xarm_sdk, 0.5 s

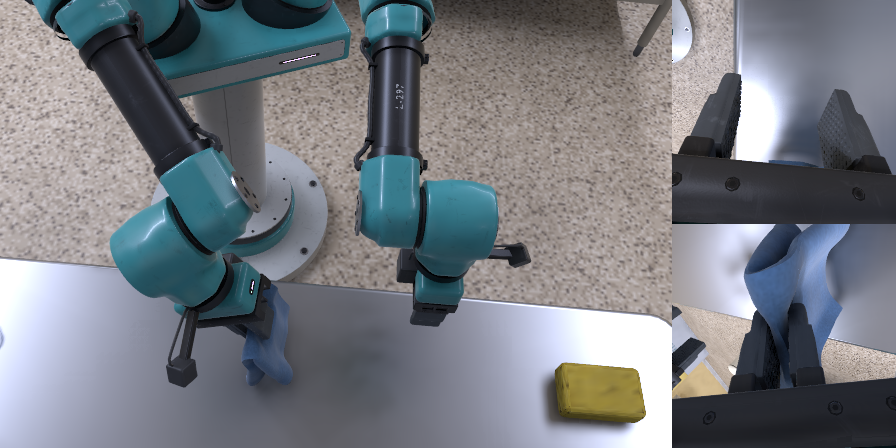R 774 -163 1010, 24 45 -86, -40 -76 -51, 11. L 806 61 993, 0 0 -100, 91 -42 0, 59. Camera 1102 -242 1795, -46 24 -85, 37 93 7
right.set_servo_cartesian([774.5, -162.9, 1009.7, -149.5, -0.3, -27.7])
right.set_gripper_position(97)
left.set_servo_cartesian([805.5, 60.8, 992.7, 180.0, 0.2, 65.0])
left.set_gripper_position(531)

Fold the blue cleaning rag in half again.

right.set_servo_cartesian([782.0, -154.8, 1003.8, -134.0, -0.2, -27.3])
right.set_gripper_position(74)
left.set_servo_cartesian([805.6, 60.7, 992.7, 180.0, 0.2, 65.0])
